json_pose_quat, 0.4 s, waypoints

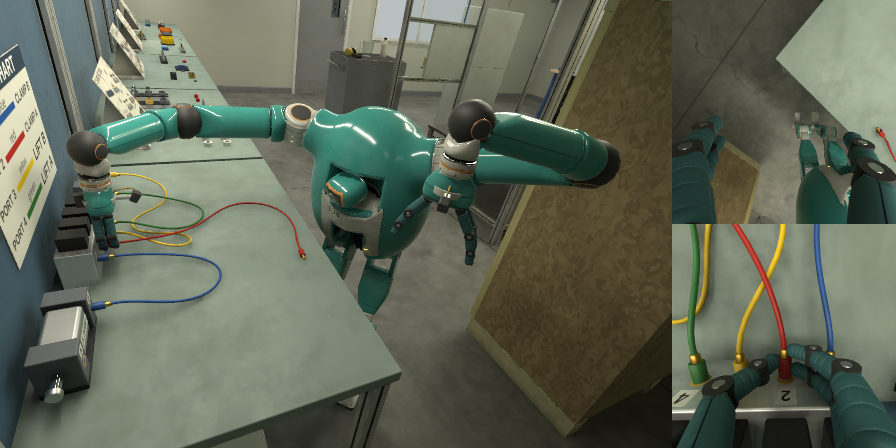R 584 -432 59, 0 0 -100, 62 78 0, 8, tips 0 -13 145, 12 11 146, -12 14 146. L 398 270 244, 0 0 -100, 0 -100 0, 126, tips 0 75 145, 12 -74 147, -12 -74 147. Base. Camera 1026 312 629, -79 -31 -53, -43 89 12
{"right": {"position": [0.584, -0.432, 0.059], "rotation": [0.002, 0.329, 0.944, -0.001], "gripper": 0.008, "thumb": [0.000, -0.013, 0.145], "index": [0.012, 0.011, 0.146], "middle": [-0.012, 0.014, 0.146]}, "left": {"position": [0.398, 0.270, 0.244], "rotation": [0.001, 1.000, 0.001, 0.001], "gripper": 0.126, "thumb": [0.000, 0.075, 0.145], "index": [0.012, -0.074, 0.147], "middle": [-0.012, -0.074, 0.147]}, "base": [0.000, 0.000, 0.000]}

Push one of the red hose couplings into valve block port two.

{"right": {"position": [0.592, -0.440, 0.060], "rotation": [0.007, 0.333, 0.943, -0.003], "gripper": 0.000, "thumb": [0.000, 0.009, 0.134], "index": [0.012, -0.004, 0.139], "middle": [-0.012, -0.004, 0.139]}, "left": {"position": [0.398, 0.269, 0.244], "rotation": [0.000, 1.000, 0.001, 0.001]}}
